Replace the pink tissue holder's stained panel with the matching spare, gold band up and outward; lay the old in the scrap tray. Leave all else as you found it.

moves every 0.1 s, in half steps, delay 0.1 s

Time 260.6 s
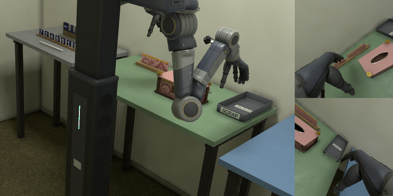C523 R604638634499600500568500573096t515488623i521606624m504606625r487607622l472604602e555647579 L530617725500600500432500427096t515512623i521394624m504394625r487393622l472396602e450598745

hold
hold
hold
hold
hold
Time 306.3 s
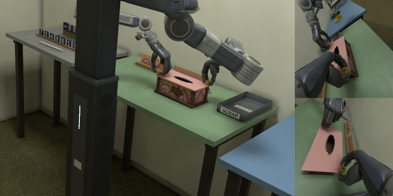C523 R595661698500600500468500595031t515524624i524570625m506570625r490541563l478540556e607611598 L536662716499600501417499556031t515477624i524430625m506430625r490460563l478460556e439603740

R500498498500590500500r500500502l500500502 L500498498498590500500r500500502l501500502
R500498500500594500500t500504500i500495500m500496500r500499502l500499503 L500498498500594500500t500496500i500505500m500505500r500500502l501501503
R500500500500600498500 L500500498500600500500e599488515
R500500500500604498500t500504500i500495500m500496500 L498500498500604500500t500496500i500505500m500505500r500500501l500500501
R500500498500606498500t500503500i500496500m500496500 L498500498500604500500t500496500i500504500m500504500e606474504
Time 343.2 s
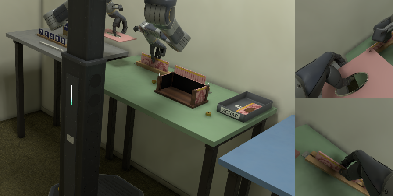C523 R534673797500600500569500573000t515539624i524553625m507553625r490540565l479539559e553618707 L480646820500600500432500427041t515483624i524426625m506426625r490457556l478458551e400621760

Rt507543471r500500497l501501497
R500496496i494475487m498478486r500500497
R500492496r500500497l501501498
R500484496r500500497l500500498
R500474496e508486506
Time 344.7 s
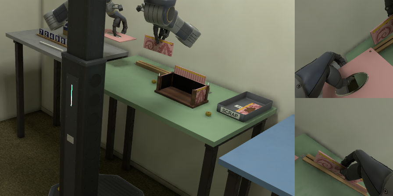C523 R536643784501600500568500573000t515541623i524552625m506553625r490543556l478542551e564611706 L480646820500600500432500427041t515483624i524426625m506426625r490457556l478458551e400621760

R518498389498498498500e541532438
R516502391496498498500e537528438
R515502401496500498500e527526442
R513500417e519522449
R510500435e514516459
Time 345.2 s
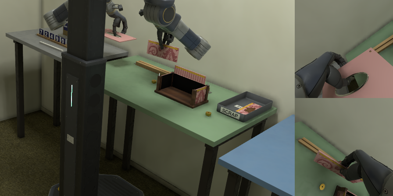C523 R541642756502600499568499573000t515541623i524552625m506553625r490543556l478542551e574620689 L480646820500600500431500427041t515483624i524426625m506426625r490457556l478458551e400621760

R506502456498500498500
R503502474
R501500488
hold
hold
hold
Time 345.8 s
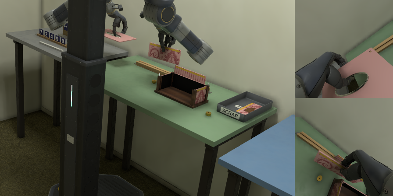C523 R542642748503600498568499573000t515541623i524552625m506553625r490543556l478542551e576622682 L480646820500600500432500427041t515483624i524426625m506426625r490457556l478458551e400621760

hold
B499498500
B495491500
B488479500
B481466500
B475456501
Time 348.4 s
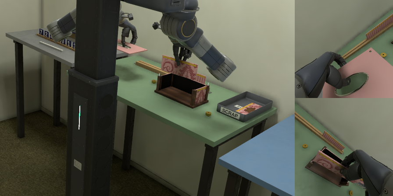C523 R557643699504600499568498574000t515540623i524552625m506553625r490543556l478542551e592623632 L495646770500600500432500427041t515483624i524426625m506426625r490457556l478458551e416621710

R498524492508504494500
R498524494506502496500
R500518496
R500514496
R500508498
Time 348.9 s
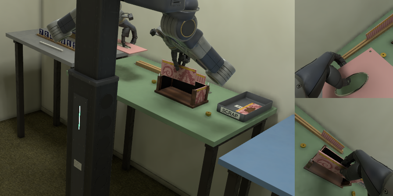C523 R557649698508600503569492572000t515540623i524552625m506553625r490543556l478542551e591626629 L495646770500600500432500427041t515483624i524426625m506426625r490457556l478458551e416621710

hold
hold
Lt502488498
hold
hold
hold
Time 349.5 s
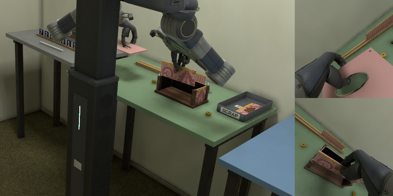C523 R557650698508600503569492572000t515540623i524552625m506553625r490543556l478542551e591626629 L495646770500600500432500427041t516483624i524426625m506426625r490457556l478458551e416621710

hold
R502502496
R502506496500500498500
R502508496 Lt500488498
R502506498500502500500
R502504496
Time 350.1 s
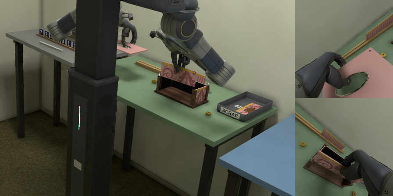C523 R557651698509600503569491572000t515540623i524552625m506553625r490543556l478542551e591626628 L495646770500600500432500427041t516483624i524426625m506426625r490457556l478458551e416621710

R498504494502498500500
R498504494502496500500
R500502498500500500500
R502502500
R498502500
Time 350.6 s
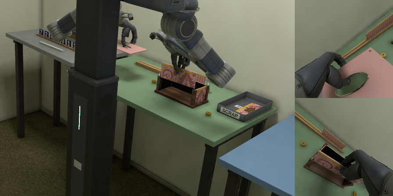C523 R558652698509600504569491572000t515540623i524552625m506553625r490543556l478542551e591627627 L495646770500600500432500427041t516483624i524426625m506426625r490457556l478458551e416621710

R496502500
R500502498502498502500
R502502496
R502502494502502502500
R500502494502504502500
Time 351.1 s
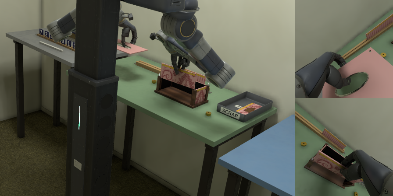C523 R557653698508600504569491572000t515540623i524552625m506553625r490543556l478542551e591628626 L495646770500600500432500427041t516483624i524426625m506426625r490457556l478458551e416621710

R502500496502500502500e506496494
R502500498502496502500
R502504498502498502500
R500506496 Lt499488498
R500506496
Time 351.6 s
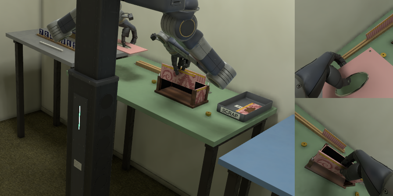C523 R558654698506600506569492572000t515540623i524552625m506553625r490543556l478542551e591628624 L495646770500600500432500427041t516483624i524426625m506426625r490457556l478458551e416621710

R500504496
hold
hold
hold
R500500498
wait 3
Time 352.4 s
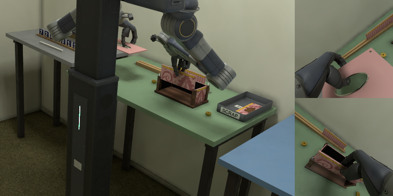C523 R558655698506600506569491572000t515540623i524552625m506553625r490543556l478542551e591628624 L495646770500600500432500427041t514483624i524426625m506426625r490457556l478458551e416621710

R500504496
R500510496 Lt501488498
R500520498
R500530498502502500500
R502540498
R500546496e497510484
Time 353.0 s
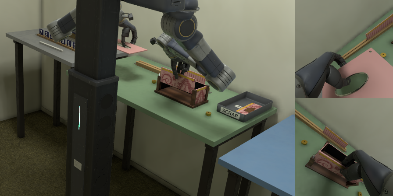C523 R557660698506600506569491571000t515540623i524552625m506553625r490543556l478542551e590630622 L495646770500600500432500427041t515483624i524426625m506426625r490457556l478458551e416621710

R500544498500500502500e499506486
R500538498e497506488
R500526498
R500514498
R500506498
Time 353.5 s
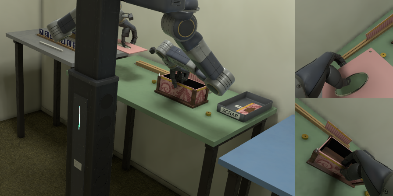C523 R558671698505600506570492571000t514540623i524552625m506553625r490543556l478542551e589632618 L495646770500600500432500427041t515483624i524426625m506426625r490457556l478458551e416621710

R500504498t505533483i495480490m499482490
Rt502512496i498493497m500494497
Rt500499500i500501500m500501500 Lt502488498
Rt500498500i500502500m500502500
Rt500498500i500503500m500503500
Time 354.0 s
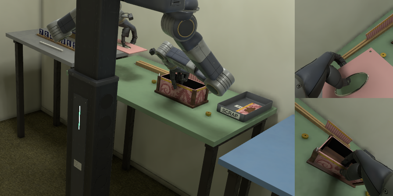C523 R558672698505600507570492571000t514539624i523553625m506554625r490543556l478542551e589632618 L495646770500600500432500427041t515483624i524426625m506426625r490457556l478458551e416621710

Rt500497500i500504500m500504500
Rt501490500i500510500m500509500r500498503l500499502
R500498496t501491500m500508500l501498505
Rt500494500r500498507l500499504
Rm500502500r500500504
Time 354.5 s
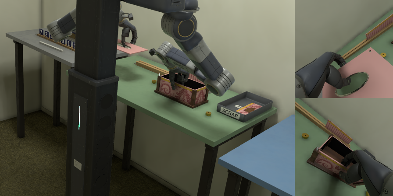C523 R557672698505600506570492571018t515530624i523563625m506563625r490541558l478540554e589632618 L495646770500600500432500427041t516483624i524426625m506426625r490457556l478458551e416621710

Rr500500503l500500502
Rr500500502
Rr500500502l500500502
Rr500500502
Rr500500502l501500501
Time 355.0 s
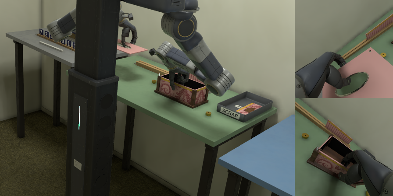C523 R557672698505600506570492571022t514528624i523565625m506565625r490541564l478540558e589632618 L495646770500600500432500427041t516483624i524426625m506426625r490457556l478458551e416621710

R500498498l501500501
R500492498r500499501 Lt500488498
R500484498l500499501
R500470496
R500456496 L502498496
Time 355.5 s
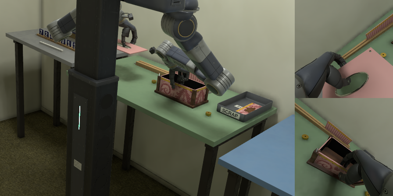C523 R557670698505600506570492571022t514528624i523565625m506565625r490540566l479539559e589632618 L495646770500600500432500427041t515483624i524426625m506426625r490457556l478458551e416621710

R502434496e509484524 L508498492
R508420492500498500500t501496500i500506500m500506500e517476523 L517500485
R531430474498480500500t501494500i500507500m500507500e539472474 L536502472
R558452455496462500500i500506500e555466411 L554502459
R577470440496452500500e558456363 L569502448
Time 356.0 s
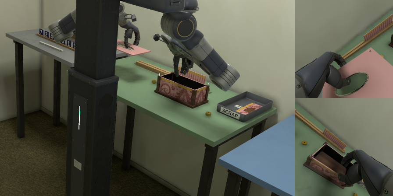C523 R564652693505600506559493580034t515523624i523571625m506571625r490540566l478539559e597625613 L502647765501600500432500427041t515483624i524426625m506426625r490457556l478458551e419623712

R580482433496448500500m500501500e547444343 L579504442
R580488433496446500500e529432340 L583506439
R580488433496446500500 L581506439
R582488433496446502500 L581506439
R583488435496446502500 L581508441498500500500e572508538
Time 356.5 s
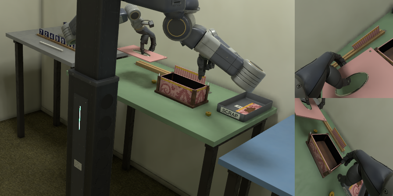C523 R583648677502600503518496598035t515522624i523572625m506572625r490540566l478539559e604611580 L522649751500600500432500427041t515483624i524426625m506426625r490457556l478458551e430625719

R581486437496448500500e490428426 L583506441e578504538
R577486442496452500500 L583506441e584504533
R561488453498458502500 L581506441e588502527
R546490461498464502500 L581508441e589498521
R529494472498476500500 L581506441e593496515
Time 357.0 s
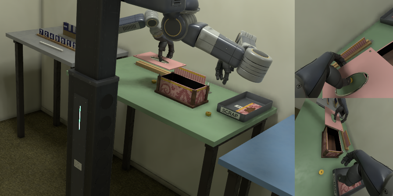C523 R603645662500600501475499597035t515522624i523572625m506572625r490540566l478539559e602595561 L545651736500600499432499427041t515483624i524426625m506426625r490457556l478458551e451627728

R517496483500486500500 L579506442e595494509
R506498494500492500500 L579506440e596492501
R500498498 L579506442e592488495
L569514450e578490490
L554522461e559496487
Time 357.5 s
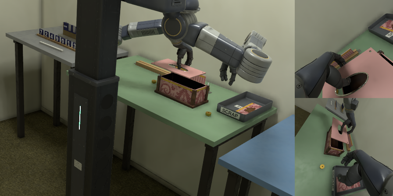C523 R607645659500600501465499594035t515522624i523572625m506572625r490540566l478539559e601595560 L567653720500600499432499427041t515483624i524426625m506426625r490457556l478458551e476625729

L531526474
L511524489
L500518498
L496510500
hold
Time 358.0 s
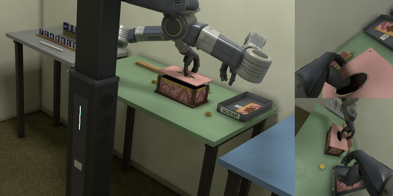C523 R607645659500600501465499594035t515522624i523572625m506572625r490540566l478539559e601595560 L574660715500600499432500427041t515483624i524426625m506426625r490457556l478458551e484626726

L498500500
hold
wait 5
R496498500
R494500500 L494498502
hold
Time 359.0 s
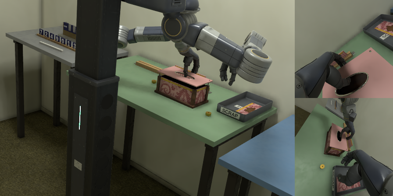C523 R607645659500600501465499594035t515522624i523572625m506572625r490540566l478539559e601595560 L574660716500600499432500427041t515483624i524426625m506426625r490457556l478458551e484626726

hold
hold
L494498498498498502500
L492500496
hold
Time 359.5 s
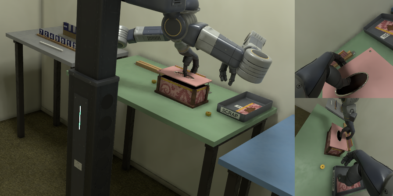C523 R607645659500600501465499594035t515522624i523572625m506572625r490540566l478539559e601595560 L573660716499600499432499426041t515483624i524426625m506426625r490457556l478458551e484626726

hold
L496498500
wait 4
L498498498
L500500500
L500502500
L500504500
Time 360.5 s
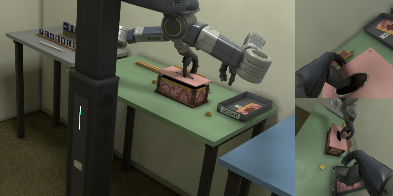C523 R607645659500600501465499594035t515522624i523572625m506572625r490540566l478539559e601595560 L573660715499600499432499426041t515483624i524426625m506426625r490457556l478458551e483627726

L498506500
L498506502
L498504502
L494504498
L494504496
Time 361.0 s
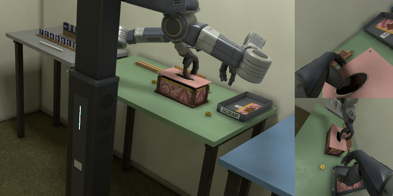C523 R607645659500600501465499594035t515522624i523572625m506572625r490540566l478539559e601595560 L573662716499600499432499426041t515483624i524426625m506426625r490457556l478458551e483627725

L498502500
L500504502
L498506500
L496508498
L496506498
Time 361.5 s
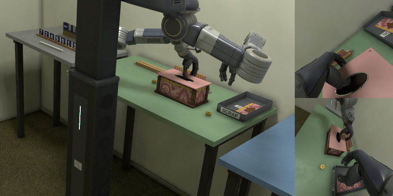C523 R607645659500600501465499594035t515522624i523572625m506572625r490540566l478539559e601595560 L573664715499600499432499426041t515483624i524426625m506426625r490457556l478458551e483628725

L498506500
L498504500
hold
hold
hold
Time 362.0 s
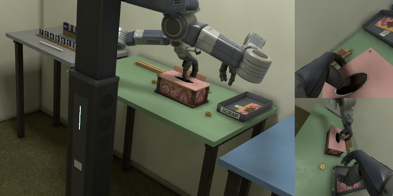C523 R607645659500600501465499594035t515522624i523572625m506572625r490540566l478539559e601595560 L573666715499600499432499426042t515483624i524426625m506426625r490457556l478458551e482628724

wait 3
L496500500t500494499i500503499m500503499
Lt500499500i500501500m500501500
Lt500501500i500498500m500498500
Lt500502500i500497500m500497500
Lt500503500i500496500m500496500
Lt500507500i500492500m500492500r500501502l500501501
Li500492500m500492500r500504504l501502505
Lr500501505l500501503
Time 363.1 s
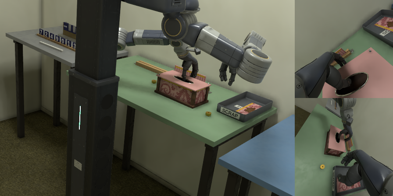C523 R607645659500600501465499594035t515522624i523572625m506572625r490540566l478539559e601595560 L573666715499600499432499426052t515488624i524421625m506420625r490457556l478458551e482629724

Lr500501503l501501505
Lr500499504l501501504
hold
Lr500500503
Ll500500501
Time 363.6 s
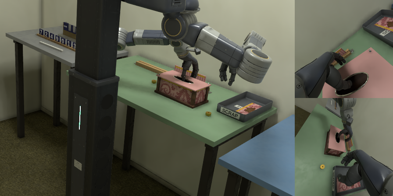C523 R607645659500600501465499594035t515522624i523572625m506572625r490540566l478539559e601595560 L573666715499600499432498426062t515492624i524415625m506415625r490459564l479461558e482629724

Lr500500502
Lr500501502
R496502500 L498496500
R492506500 L498492500
R488518503 L498482498t500491500i500509500m500508500e504490508
R484532503 L498470498t500488500i500513500m500512500e509486512
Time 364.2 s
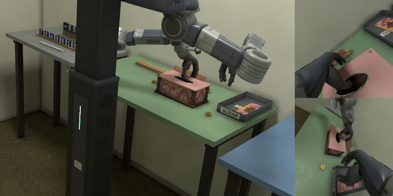C523 R606647659500600501465500594035t515522624i523572625m506572625r490540566l478539559e601596561 L573664715499600499432498426058t515490624i524417625m506417625r490460566l479461559e483628725

R478544501 L488456507500502498500t500493500i500507500m500508500e499484514
R472552502 L473444520500504498500t500496499m500502499r500500499e481484519
R470556502 L452450537502510500500t500499500i500502500m500503500r499500500e453490523
R470558502498500500500 L431474552502514500500t500497500e421502516
R472556502 L419494561500516500500t500498500i500501500m500502500e396508508
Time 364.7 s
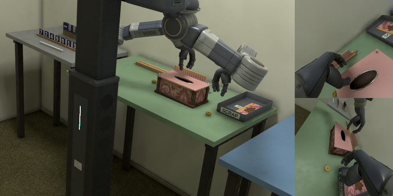C523 R599662660500600500465500594035t515522624i523572625m506572625r490540566l478539559e598603561 L564653723500600500428500431039t515481624i524427625m506427625r490460566l479461559e473625730

R472554502 L417500563500518500500t500493499i499504500m500503499r500499498l500500499e392506500
R474550501 L417500561500518500500t500499500i500501500m500501500r501500500l500501500e393502492
R480542501 L417500561500518500500t500496500i500503500m500503500r500500499l501500499e397496486
R486530501 L421508560500518500500t500502500i500499500m500499500r500500501l501500501e403496477
R490518499 L425524558502518500500t500502500m500498500e412496471
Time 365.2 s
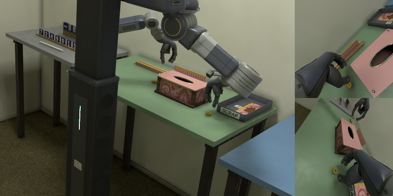C523 R594673661500600500465500594035t515522624i523572625m506572625r490540566l478539559e596609562 L544653738500600500418500443031t515476624i524430625m506430625r490460565l479461559e450626728

R494508500 L440548545502514500500i500498500l500500501e432504464
L462570528e460518462
R498500498 L483576513e482524465
L494568502e497522474
L500550498
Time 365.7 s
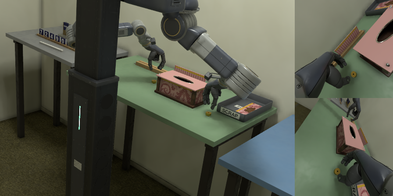C523 R593675661500600500465500594035t515522624i523572625m506572625r490540566l478539559e596610562 L533671747500600500414500450036t515479624i523428625m506428625r490460566l479461560e434630717

L500532498
L498516500
hold
hold
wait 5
L500498498
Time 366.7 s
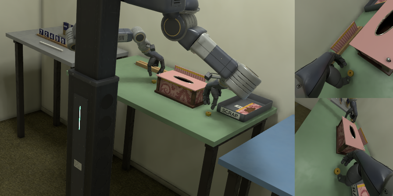C523 R593675661500600500465500594035t515522624i523572625m506572625r490540566l478539559e596610562 L533675747500600501414501450036t515479624i523428625m506428625r490460566l479461560e434631716

hold
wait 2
R498506498 L498506498
R498514498 L498514500
R498526498 L498526500
R498534498 L498534500498500500500
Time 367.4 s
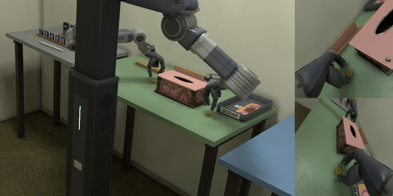C523 R593678660500600500465500594035t515522624i523572625m506572625r490540566l478539559e595612562 L533678747500600500414500449036t515479624i523428625m506428625r490460566l479461560e434632715

R498534498 L498534498
R498528498500500498500 L498528498
R498518498 L498518498
R498510498 L498510500
hold
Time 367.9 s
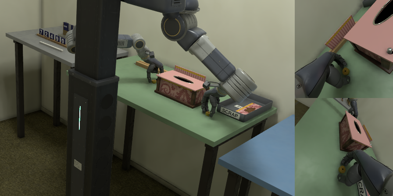C523 R593685660500600499465501594035t515522624i523572625m506572625r490540566l478539559e593615563 L533685746500600499414500450036t515479624i523428625m506428625r490460566l479461560e435634713

hold
Rt500503500i500496500m500496500 Lt500496500i500504500m500504500
Rt500511500i500488500m500488500 Lt500489500i500511500m500512500
Lt500489500i500511500
Rt500503500i500499500m500499500 Lt500497500i500501500m500501500r500500499
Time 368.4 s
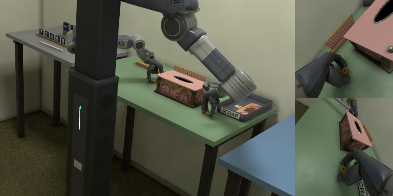C523 R593685660500600500465501594022t515528624i524565626m506565625r490540566l478539559e593615563 L533685747500600499414500450022t515472624i524435625m506435625r490460566l479461560e435634713

Rt500506498i500500499m500499498r500501498l501500498 Lt501493498i499501499m500501498r500500497l500500498
R500500500t501510497i499498498m500497497r500500497 Lt501489497i499503499m500503498
Ri499496499r500500497l501501497 Lt501491497i499505498m500505498r500500497l501500497
Rt500508498i499495499m500494498r500500497 Li500507498m499506498r500500497
Rr500500497l501500498 Lt500492498r500500497l501499498
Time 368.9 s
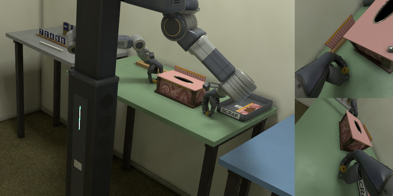C523 R593685660500600499465501594019t516530624i523564625m506565624r490540563l479540557e593615563 L533685747500600499414500450019t515469624i523435625m507436625r490460563l479461557e435634713

Rr500500497l500500498 Lt500491498m500505499r500500497l500500498
Rt500509498m500495499r500500497l500500498 Li499505499m500504499r500500497l500500498
R498498498
R498492498i500496499r500501497l500501498 L500494498r500499497l500499498
R498484498 L500484498
